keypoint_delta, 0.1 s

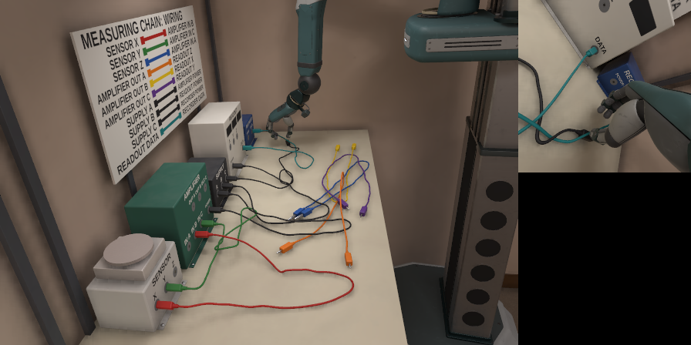R 37 520 1364, 6 95 30, -98 0 22, 30, tips 15 24 124, 24 69 125, 6 70 125. Base. Camera 567, -4 44 90, 100 9 0

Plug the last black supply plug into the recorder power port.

R521491504507501492499501499t500500500i500500500m500500500 B500500500
